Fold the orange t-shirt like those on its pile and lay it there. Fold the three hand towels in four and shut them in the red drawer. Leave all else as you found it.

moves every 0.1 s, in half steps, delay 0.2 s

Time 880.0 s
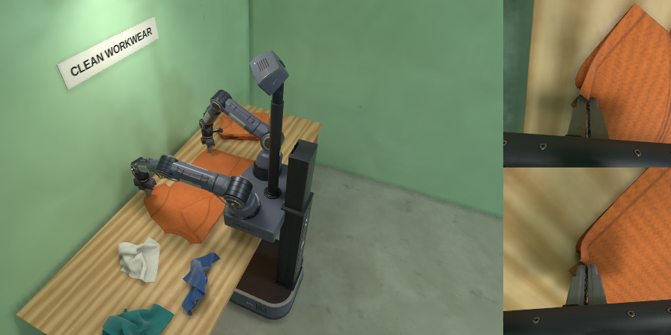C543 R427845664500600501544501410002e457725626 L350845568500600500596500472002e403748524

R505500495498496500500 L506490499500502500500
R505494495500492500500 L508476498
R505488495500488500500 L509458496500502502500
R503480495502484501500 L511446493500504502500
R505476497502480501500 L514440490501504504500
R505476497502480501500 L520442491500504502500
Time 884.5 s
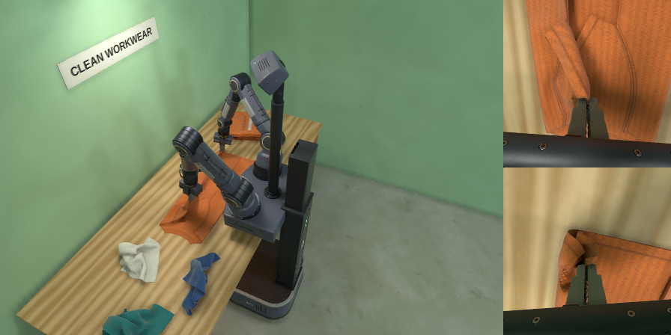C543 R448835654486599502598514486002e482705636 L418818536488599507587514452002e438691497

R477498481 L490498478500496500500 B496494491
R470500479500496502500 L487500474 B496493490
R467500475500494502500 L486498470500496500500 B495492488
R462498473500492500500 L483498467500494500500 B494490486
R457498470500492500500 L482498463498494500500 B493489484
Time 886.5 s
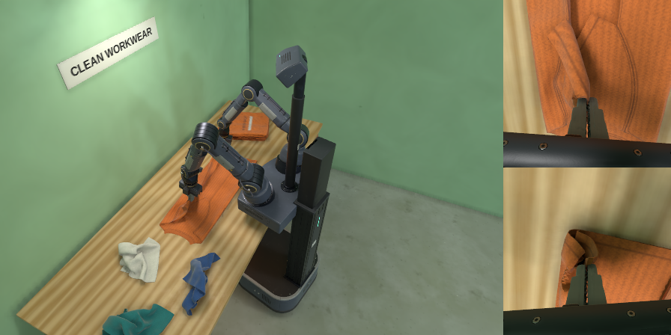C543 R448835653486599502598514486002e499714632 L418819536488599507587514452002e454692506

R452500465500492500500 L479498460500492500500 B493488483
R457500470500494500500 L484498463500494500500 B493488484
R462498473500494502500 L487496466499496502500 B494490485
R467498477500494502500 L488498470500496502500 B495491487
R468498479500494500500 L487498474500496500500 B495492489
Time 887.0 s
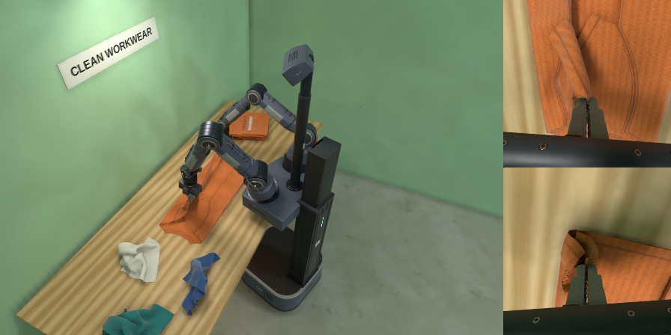C543 R448835654487599502598513486002e505719631 L418819536488599507587514453002e459693509

R473498482500496500500 L488498478500496500500 B496493490
R480498487 L493498481500496500500 B497495492
R487500489500498500500 L494498485 B498496494
R492500492 L498498490 B498497496
hold
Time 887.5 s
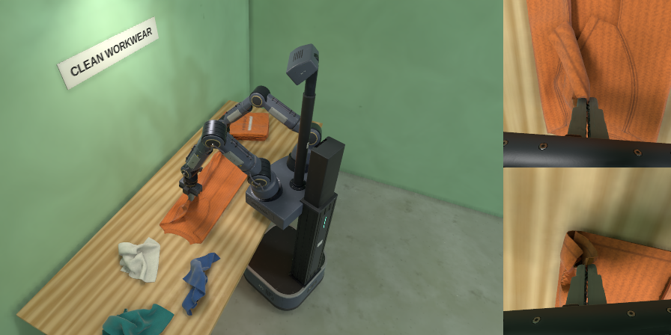C543 R448835654486599502598514486002e508722631 L418818537488599507587514452002e462694512

R502498500
hold
hold
R502498500
hold
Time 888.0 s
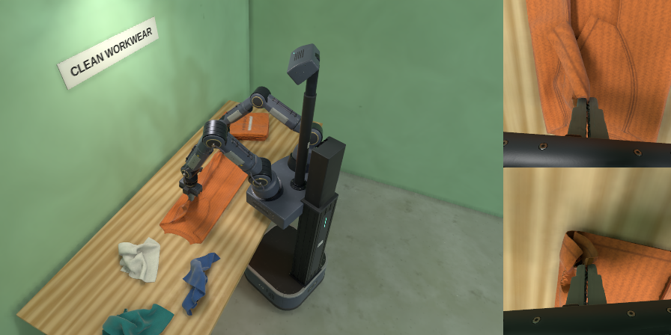C543 R448835654487599502598514485002e509723631 L418818536488599507587514452002e462694512

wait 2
R506500499500496500500 L511504495
R508502498500492500500 L520512491
R510504498500488502500 L530522486500502500500
R512508497500484502500 L535530485500504500500
R512510497500480500500 L535536485
R512512497498480500500 L531538486500504500500
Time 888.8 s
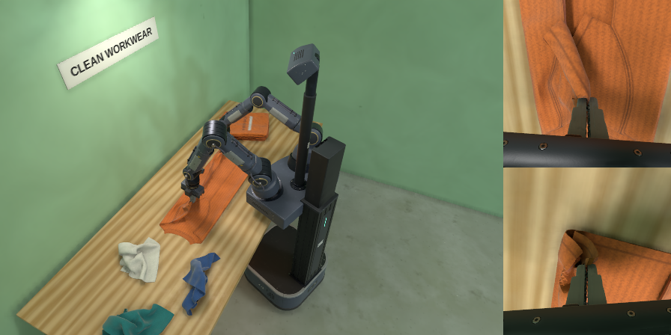C543 R449836653486599502599514490002e509723631 L421821535488599507586514452002e462694512

R512514497498480500500 L526542489500504500500
R510514498500482500500 L522546490498504500500
R508514498500480500500 L518548491498504500500
R505512497500482500500 L513546495500504500500
R506510499500484500500 L510536498500504500500
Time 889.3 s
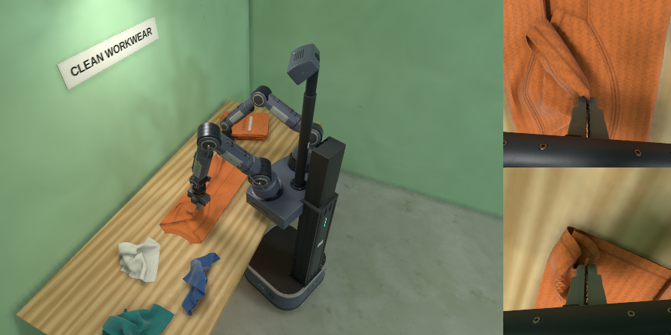C543 R451839653486599499599514507002e510724635 L428832532488599507585514449002e455699514

R504506499500490500500 L506522499
L504508499
R502500500
hold
hold
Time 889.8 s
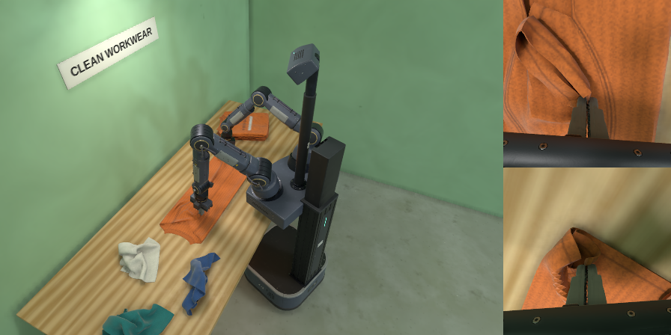C543 R452842652486599497597514518002e510726638 L430840531489599507584513447002e447704520

hold
hold
R504498501 L504498501
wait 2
L502498501
hold
R504498499
R510500498501498496500 L509498496497500497500
R517500496503498489500 L516500492494500491500
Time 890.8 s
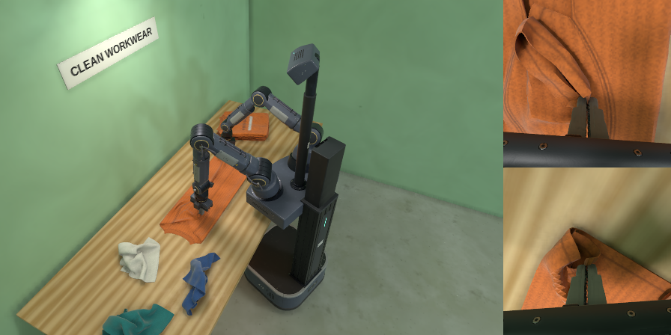C543 R452842653486599497597514518002e511726638 L430840531489599507584513447002e447704520

R523500492504500484500 L522500488493500487500
R525500494502500485500 L522500488493502487500
R521500495503500487500 L518500491493502489500
R516500498502500491514 L514502497494500491514
R510500499501500496508 L508500498497500495508
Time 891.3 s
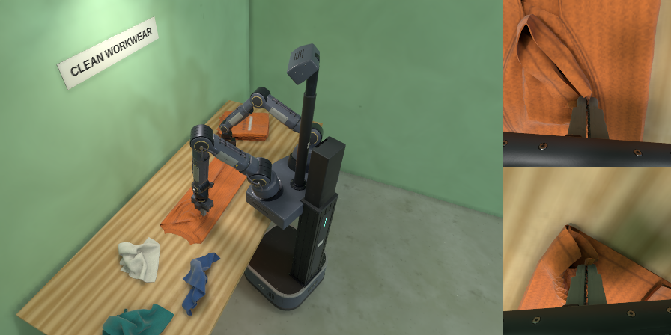C543 R456842651495600499598505518002e509726634 L433840529496600503584505446002e447705519

hold
hold
hold
hold
hold
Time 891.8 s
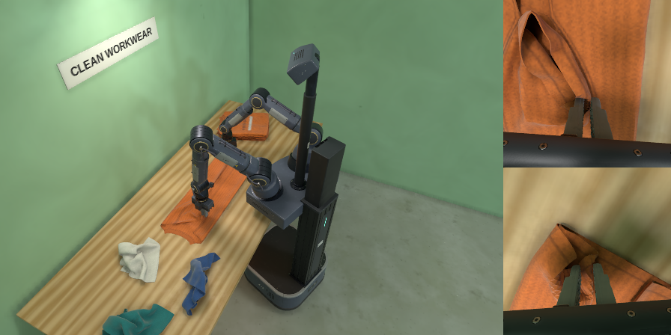C543 R458842651499600500598501518013e508726633 L435840528500600500584500446010e447705519

hold
R502500500500500500508 L502500500500500500508
R504500501 L506500499
R508500500500500500512 L508502498500500500512
R515500502 L511500495
R519502503 L516500492
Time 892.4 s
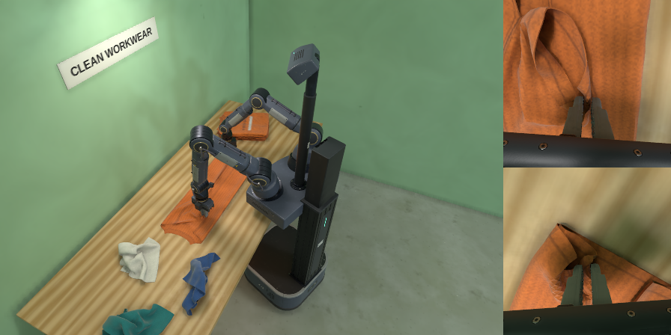C543 R458843651500600500598500518010e508726633 L435841528500600500584500446010e447705519

R526502506 L523498486
R533500506 L529498484
R541500506 L534498479
R545498507 L540500477
R546498509 L540498477
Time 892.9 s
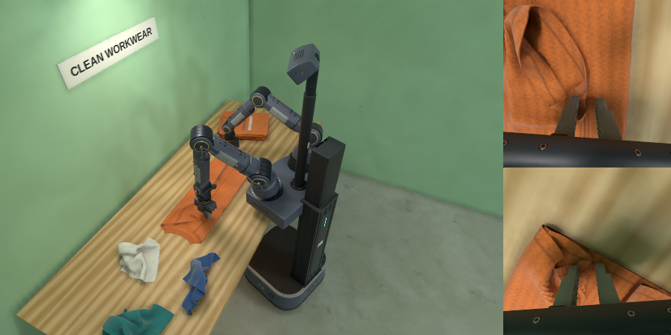C543 R463843652500600500598500518022e510724634 L439841526500600500584500446022e447705519

R546498509 L540496479
R545498507 L538494478
R543494507 L534492479
R541482508 L529482482
R537472507 L526474489
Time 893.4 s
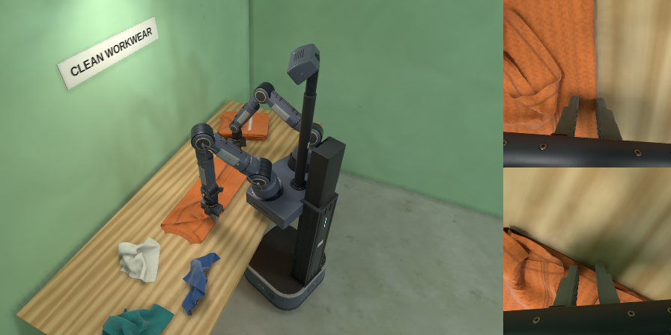C543 R473843654499600500598501518022e514719637 L448841520500600500584500446022e448704520

R524478504 L517480494
hold
hold
R502500500
hold
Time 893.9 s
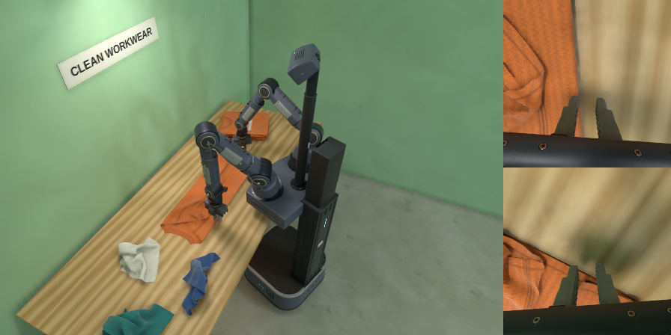C543 R480839655499600500598501518022e519714638 L453837517500600500584500446022e453700518

R506496499500500500505 L502496501500498500505
R511486495500496500500 L499480504500494500500
R523474492500490500500 L498464509500488500500
R532462488500486500500 L497446513500480500500
R538456486500482500504 L495436522500476500509
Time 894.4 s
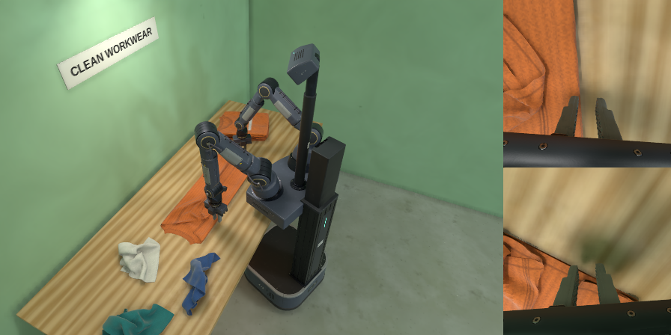C543 R481838655500600500598500519024e519713638 L453836518500600500585500447022e454699516

R540458486500478500500 L492428527500474500500
R537462484500478500503 L492428533500474500500
R533464483500478500500 L490426540500474500500
R529466482500478500503 L491428544500476500505
R526468481500476500500 L490430548500476500500
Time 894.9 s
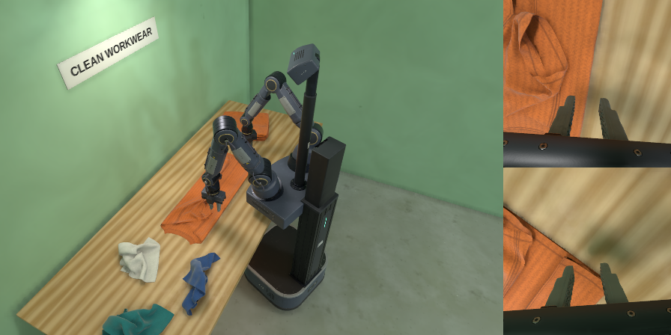C543 R490828651500600500594500535034e529703636 L451819523500600500594500466031e475687511

R526468479500476500500 L489432552500476500503
R521470478500478498500 L488436557502478500500
R517474477500478498505 L485436562502478500503
R514478476500476500500 L482436569500478500500
R512480476500478500500 L483440570500478500500
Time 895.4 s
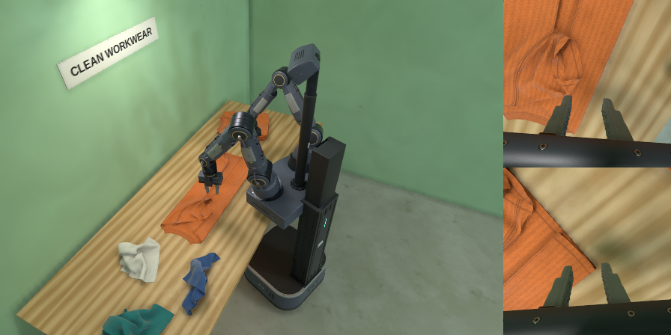C543 R496820646500600500585500553037e537696634 L447802536500600500599500486039e490683510

R509484477500480500500 L484448568500480500500
R505490480500484500503 L488460557502482500503
R504494483500486500500 L490468548500486500500
R501496489500490500500 L494476534500490500500
R500498494 L499488519
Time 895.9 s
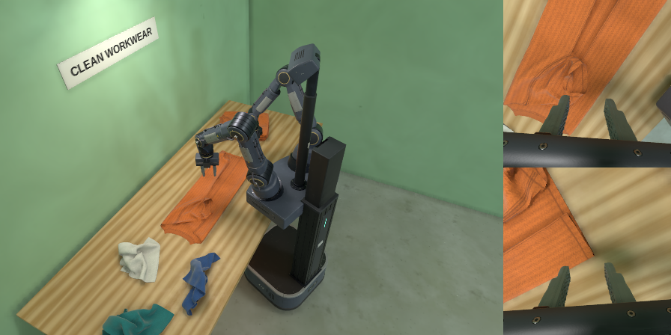C543 R498816641500600500573500568045e542692632 L443788553500600500600500505045e489683509

hold
hold
L502498500
L500500500
L491504496502494501500
L480510493502486501500
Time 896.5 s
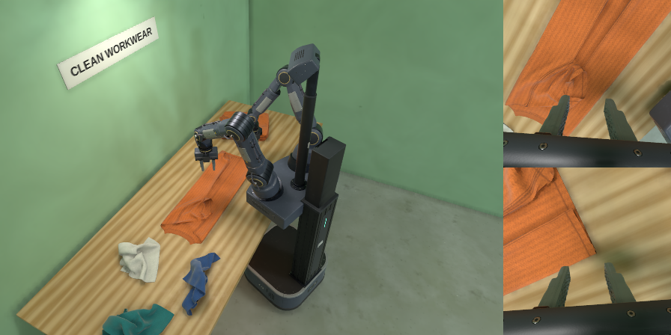C543 R498816639500600500570500571045e542692632 L442785558500600500600500509045e487684510

L469520491502480501500
L462528489502476501500
L457536486503472503500
L457544484503470503500
L459548486504470501500
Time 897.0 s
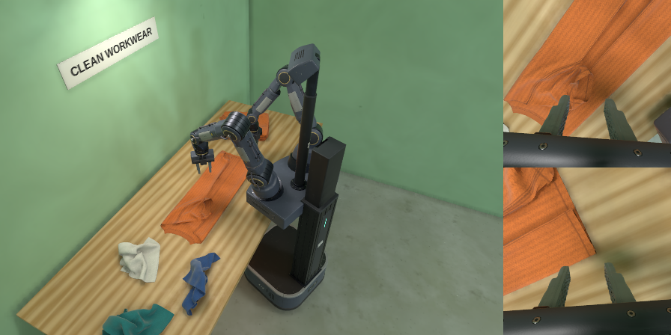C543 R498816639500600500570500571045e542692632 L436789556500600501598500522045e482684512

L462550487504468501500
L464556489503468503500
L467560492503470503500
L469560491503470503500
L471564491505468503500
